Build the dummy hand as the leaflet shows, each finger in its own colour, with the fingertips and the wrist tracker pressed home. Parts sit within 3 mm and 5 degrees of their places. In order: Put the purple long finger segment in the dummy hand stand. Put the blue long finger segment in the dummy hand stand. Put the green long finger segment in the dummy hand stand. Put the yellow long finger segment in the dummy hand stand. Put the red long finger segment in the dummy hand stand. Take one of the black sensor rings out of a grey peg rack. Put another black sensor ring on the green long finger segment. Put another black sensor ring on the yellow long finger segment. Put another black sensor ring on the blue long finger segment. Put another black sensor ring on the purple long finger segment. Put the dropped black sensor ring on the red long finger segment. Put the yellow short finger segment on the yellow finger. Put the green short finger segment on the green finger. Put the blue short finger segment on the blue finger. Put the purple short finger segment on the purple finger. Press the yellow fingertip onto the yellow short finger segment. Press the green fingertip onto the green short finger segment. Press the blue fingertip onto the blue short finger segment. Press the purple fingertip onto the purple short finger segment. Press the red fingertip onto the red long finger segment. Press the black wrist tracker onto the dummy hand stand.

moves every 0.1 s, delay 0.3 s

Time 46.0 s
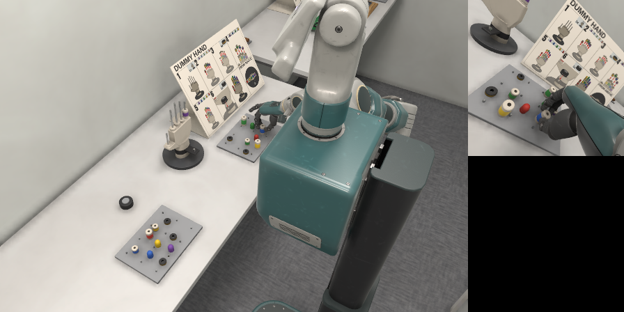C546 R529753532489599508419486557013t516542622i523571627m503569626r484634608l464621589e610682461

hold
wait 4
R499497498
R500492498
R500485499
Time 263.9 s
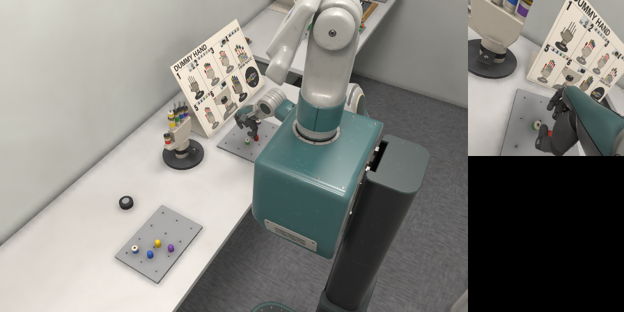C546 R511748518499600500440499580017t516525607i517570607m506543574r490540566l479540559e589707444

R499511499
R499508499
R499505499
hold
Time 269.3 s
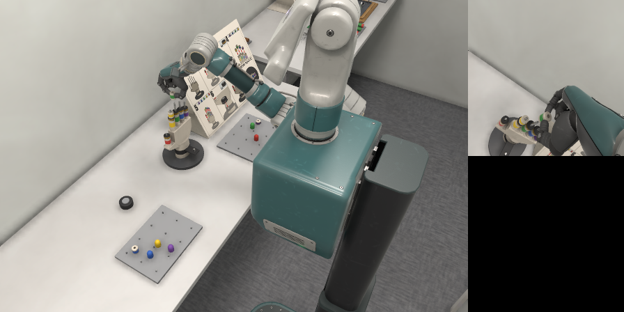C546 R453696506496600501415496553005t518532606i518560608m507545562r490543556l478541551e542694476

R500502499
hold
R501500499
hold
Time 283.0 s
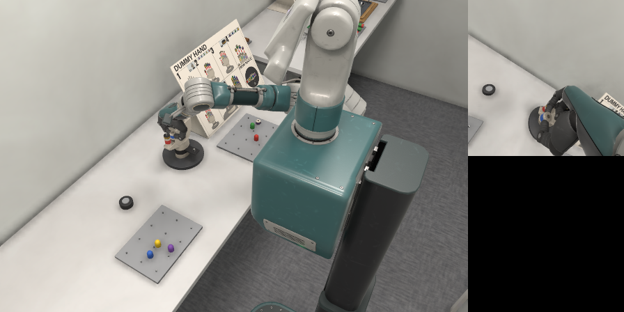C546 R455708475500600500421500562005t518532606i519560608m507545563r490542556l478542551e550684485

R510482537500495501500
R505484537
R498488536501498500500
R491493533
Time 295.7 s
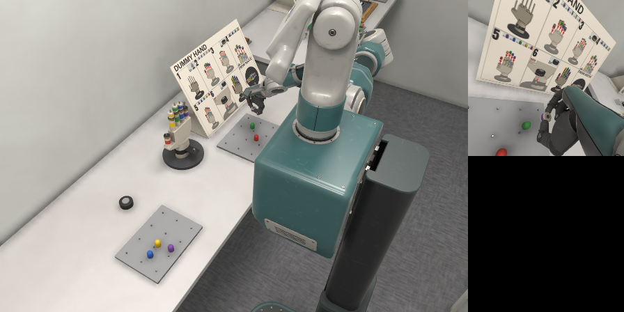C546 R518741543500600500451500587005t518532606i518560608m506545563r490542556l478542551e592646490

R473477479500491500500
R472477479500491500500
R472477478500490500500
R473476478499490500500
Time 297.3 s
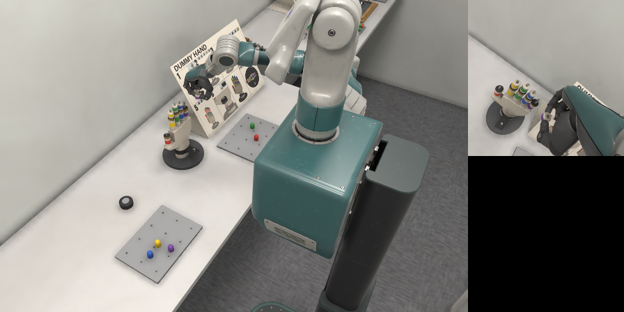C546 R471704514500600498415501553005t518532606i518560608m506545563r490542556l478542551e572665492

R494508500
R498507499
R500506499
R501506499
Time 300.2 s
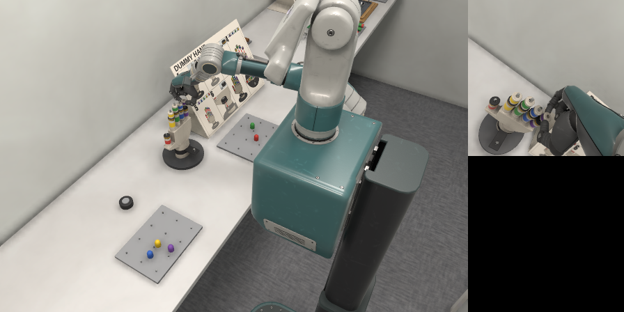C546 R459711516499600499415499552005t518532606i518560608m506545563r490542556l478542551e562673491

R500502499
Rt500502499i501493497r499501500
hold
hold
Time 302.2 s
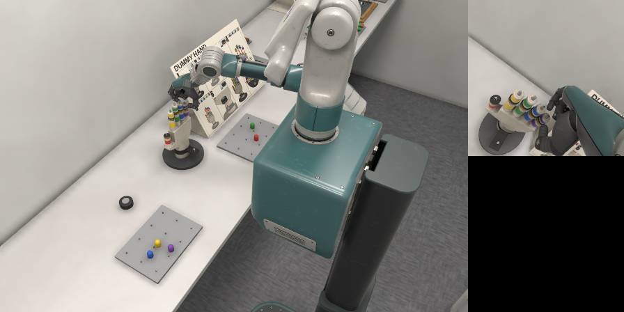C546 R459714516499600499415499552017t517524606i517570608m506543573r490540565l479539557e562674490

R501495499
R501489499
R501482499
R504479493501501500500
R509479485500503500500
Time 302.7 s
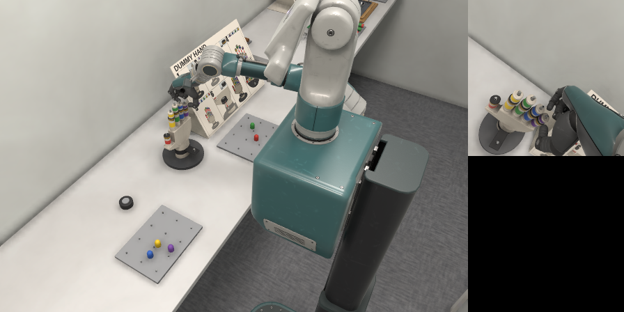C546 R459713516499600499415499552017t517524606i517570608m506544574r490540566l479539559e562674490

R514484475500506500500
R517494468500507499500
R516503462500508499500
R512507460500508500500
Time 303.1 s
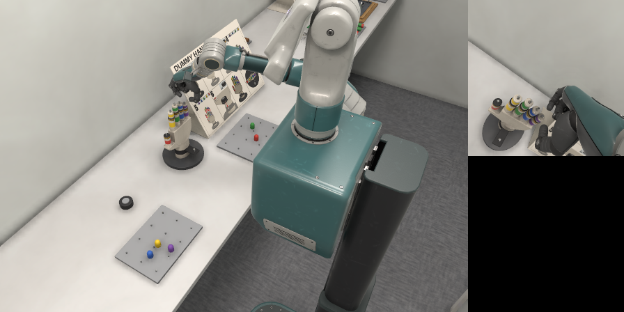C546 R462704512498600500416499555017t517524606i517570608m506544574r490540566l479539559e564671492

R505510459500507500500
R497513459500507499500
R492515460500506499500e481521492
R490516461500506500500
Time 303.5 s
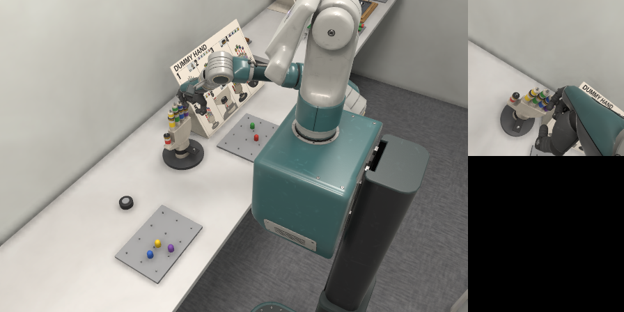C546 R468705499499600500423499563017t517524606i517570608m506544574r490540566l479539559e569671490

R490517462500506500500
R489518462500506499500
R489518462500505500500
R489518462500505500500
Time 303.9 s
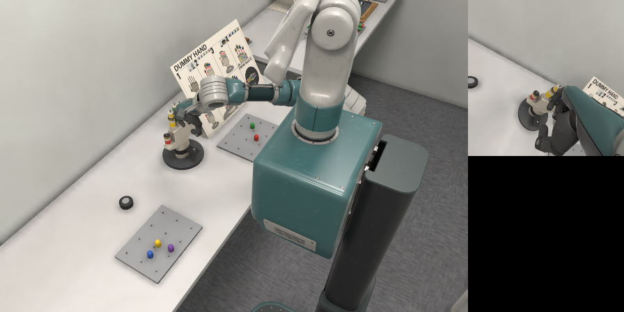C546 R465712480499600500430499571017t517524606i517570608m506544574r490540566l479539559e562681487

R490517463500506500500
R490516463500506500500
R490517463500506500500e477518479
R490517463500506500500
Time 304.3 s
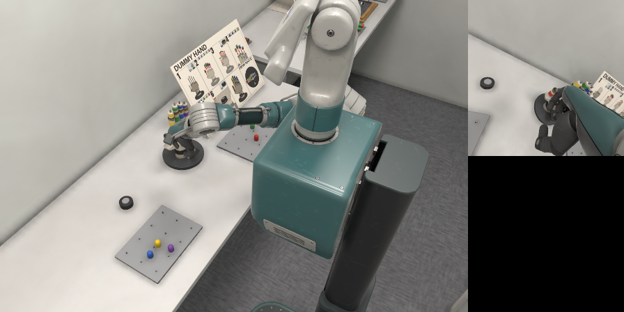C546 R460720464499600500436499577017t517524606i517570608m506544574r490540566l479539559e552692479

R490517464500505500500
R490517464500505500500
R489517464500506500500
R489517463500506500500e479512473
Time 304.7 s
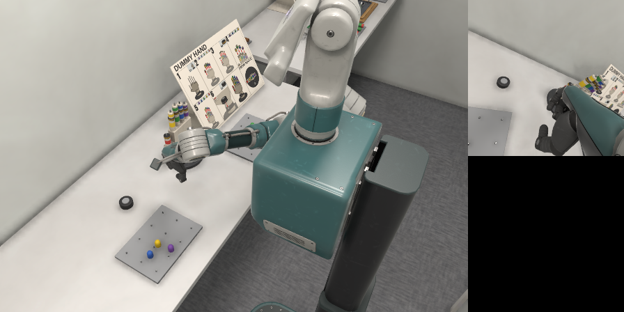C546 R456727449499600500443499582017t517524606i517570608m506544574r490540566l479539559e542700469

R489517462500506500500
R489517462500506500500
R489518462500505500500
R489520462500505500500
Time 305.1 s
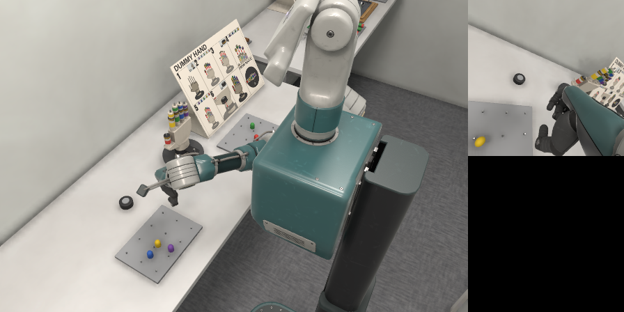C546 R451735434499600500450499587017t517524606i517570608m506544574r490540566l479539559e533707457

R490523466500505500500e486505471
R492527473500504500500
R495529482500503500500
R498528490
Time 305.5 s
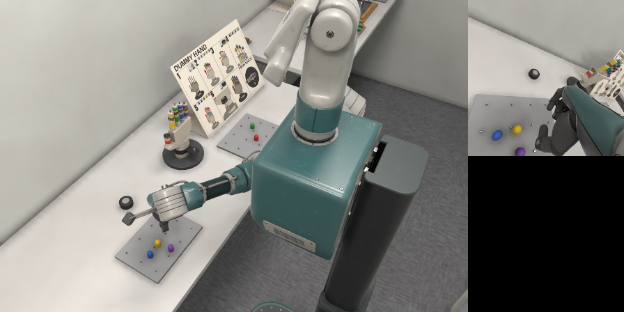C546 R447742420499600500457500590017t517524606i517570608m506544574r490540566l479539559e526711443

R500523496
R501517499
R501512499
R501509499
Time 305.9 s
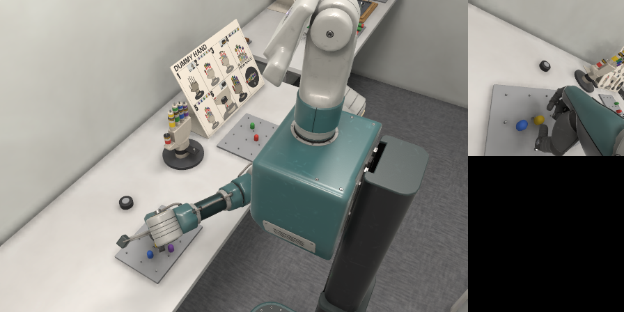C546 R444754412500600500461500592017t517524606i517570608m506544574r490540566l479539559e524713434

R501506499
hold
hold
hold
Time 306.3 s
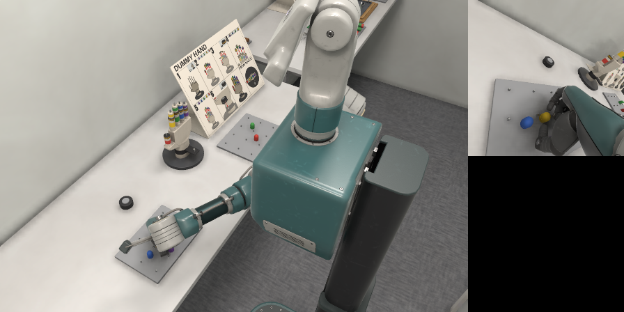C546 R445760412500600500461500592017t517524606i517570608m506544574r490540566l479539559e525714433

hold
hold
R500500500
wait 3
Rt501505500i500495500
hold
Ri500495500
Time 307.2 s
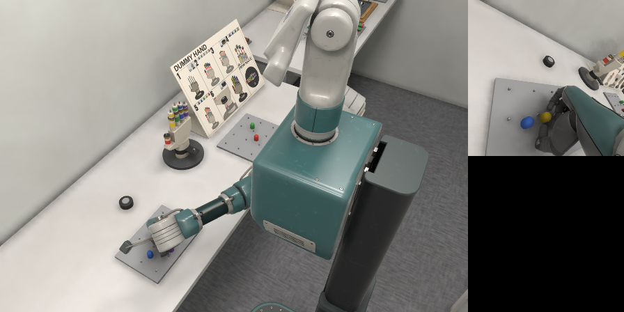C546 R445761412500600500461500592017t517524606i517570608m506544574r490540566l479539559e525714433

Ri500495500
Rt500501500i501495500
Rt500502500i501495500
Rt500503500i501495500
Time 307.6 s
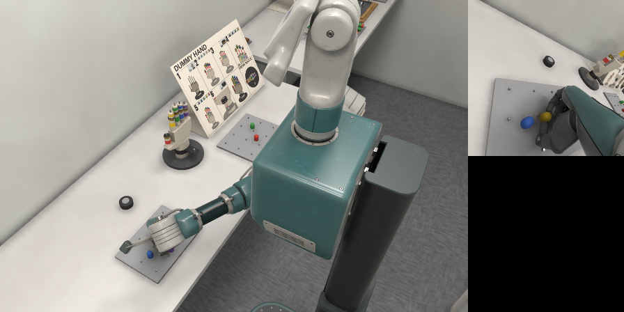C546 R445761412500600500461500592010t517529606i517565608m506544574r490540566l479539559e525714433

Ri500499500
Rt500501499i500498499
Rt500503498i500496497m500500497r500500497l500501498
Rl501500497
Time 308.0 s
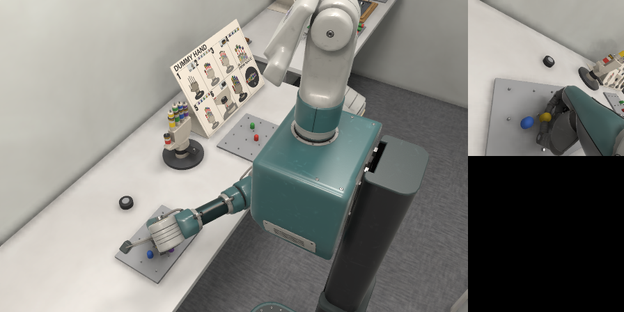C546 R445761412500600500461500592006t517531607i518560608m506544574r490540566l479539559e525714433

Rt501504498i501494497m500500497r500500497l501501497
Ri501494498m500500497r500500497l501501498
R500498499m500500497r500500497l500500498
R500496499m500500497r500500497l500500498
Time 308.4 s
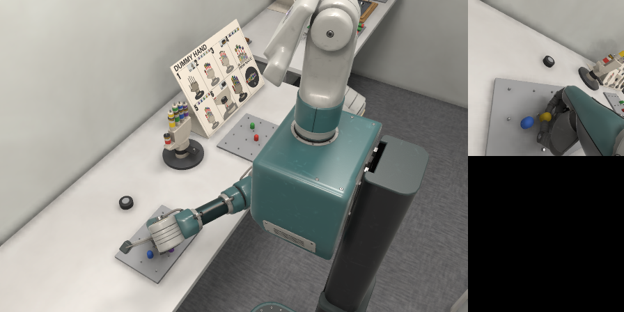C546 R445761412500600500461500592005t517532606i518560608m506544571r490540563l479539557e525714433

R500491500m500500497r500500497l500500498e497498505
R500486500
R500480501t499503498m500500497r500501498l500501498
R500476502
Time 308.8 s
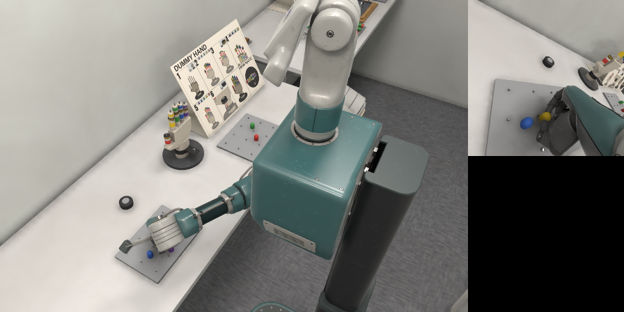C546 R445760412500600500461500592004t518532606i518560608m506544568r490540560l479540554e525714433

R501472506500498500500
R501469513500496500500m500501498r500501498l500501499
R502470521500494500500e501492525
R503473529501492500500
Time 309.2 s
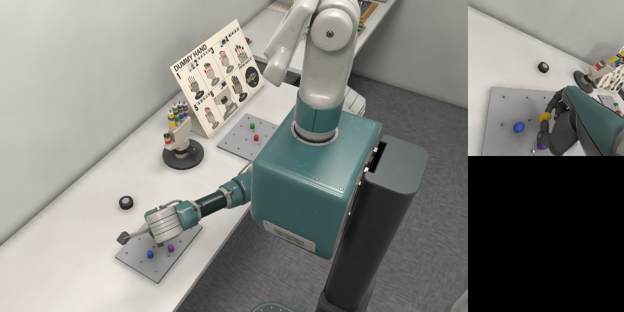C546 R444751413499600500460500592004t518532606i518560608m506544565r490541558l479541552e524713436

R503475534501491500500t500503499r499502499l500500499
R503476536500491500500
R502476535500491500500
R503476534500491500500e512485533
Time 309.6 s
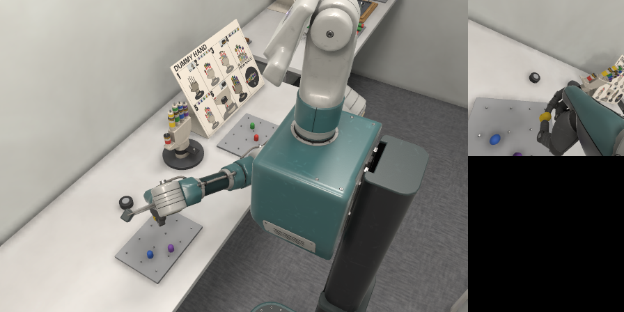C546 R445739423499600501451499587004t518533606i518560608m506545563r490541556l478542551e525710445

R503477533500491500500
R502478533500491500500
R502478533500491500500
R503478533500490501500
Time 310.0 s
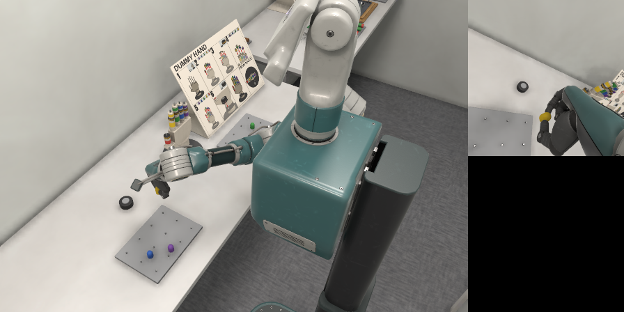C546 R446730437499600500441499581005t518532607i518560608m506545563r490543556l478542551e529704459

R503478534500490501500
R503476534500491500500e516478526
R502476533500491500500
R501476533500491500500
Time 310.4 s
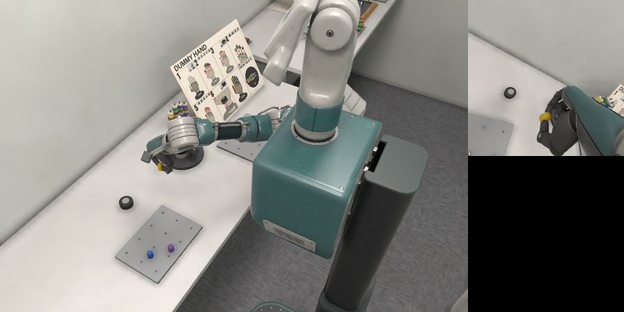C546 R447719454499600500429499571005t518532607i518560608m506545563r490543556l478542551e535697471

R502478533500491500500
R501478533500491501500
R502479533500491501500
R503479534500492500500
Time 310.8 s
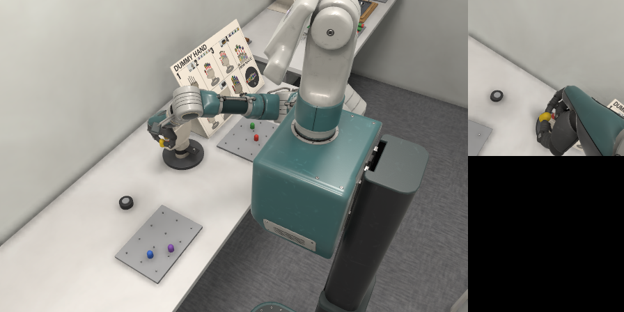C546 R448710469499600500420500560005t518532607i518560608m506545563r490543556l478542551e541688480

R504482535500494500500
R504486535500496500500
R504490533500497501500
R503495529
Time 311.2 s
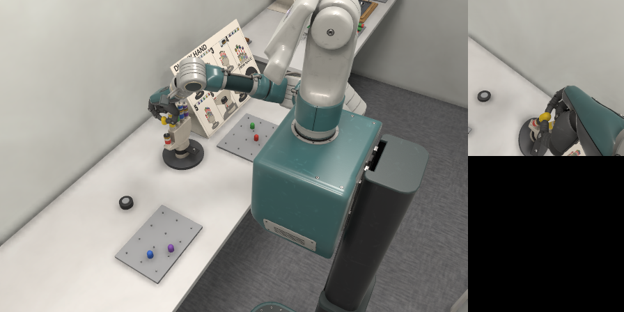C546 R448701484499600499413499550005t518532607i518560608m506545563r490543556l478542551e547680487

R502501523
R502506514
R501508507
R501507501
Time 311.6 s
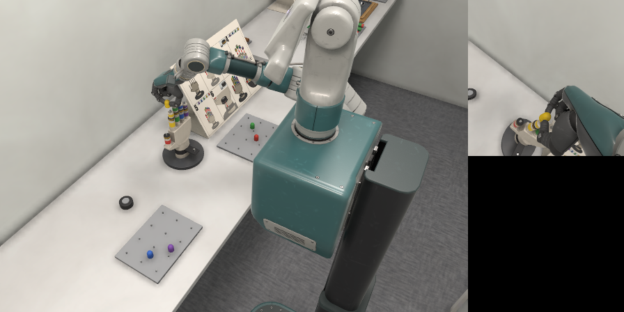C546 R449698496498600499412499547005t518532607i518560608m506545563r490543556l478542551e551675490

R501506499
R501506498
R500505499
R499504499
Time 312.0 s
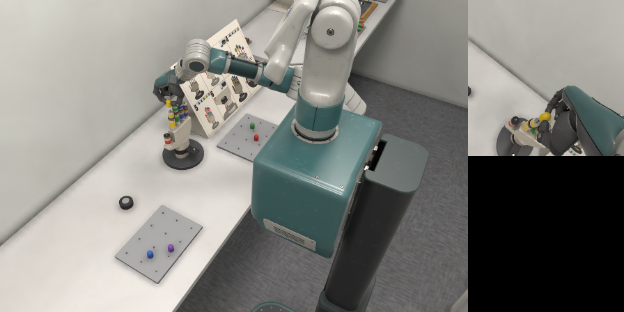C546 R450701501498600499412499547005t518532607i518560608m506545563r490543556l478542551e552675490

R500503499
hold
hold
R500499498
